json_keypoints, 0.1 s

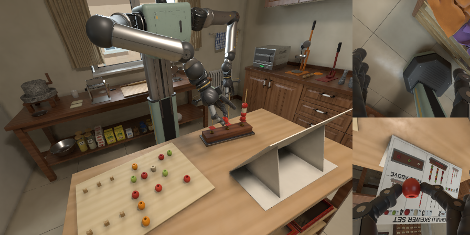R 624 -92 1074, 49 24 -84, -43 90 0, 25, tips 0 -22 145, 23 89 140, 0 20 147, -23 89 140. L 207 441 885, 17 2 -99, 49 -87 7, 126, tips 0 76 145, 23 -74 147, 0 -74 147, -23 -74 147. Base. Camera 1011 -546 1431, -75 44 -50, 55 83 -9
{"right": {"points": [564.4, -120.3, 1174.4, 633.2, -112.3, 1073.9, 614.1, -71.9, 1074.0], "thumb": [0.0, -22.2, 144.7], "index": [23.0, 89.1, 139.6], "middle": [0.0, 20.1, 146.6], "ring": [-23.0, 89.1, 139.5]}, "left": {"points": [187.5, 438.7, 1003.4, 243.5, 377.4, 890.1, 171.4, 504.0, 880.1], "thumb": [0.0, 75.7, 144.9], "index": [23.0, -74.1, 146.5], "middle": [0.0, -74.1, 146.5], "ring": [-23.0, -74.1, 146.5]}, "base": [0.0, 0.0, 0.000]}

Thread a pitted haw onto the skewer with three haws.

{"right": {"points": [558.1, -70.4, 1198.5, 623.6, -55.6, 1098.0, 610.9, -28.8, 1098.1], "thumb": [0.0, -18.3, 143.8], "index": [23.0, 88.7, 139.8], "middle": [0.0, 14.0, 144.9], "ring": [-23.0, 88.8, 139.7]}, "left": {"points": [187.5, 438.8, 1003.2, 243.5, 377.6, 889.9, 171.4, 504.3, 880.0]}, "base": [0.0, -0.1, 0.000]}
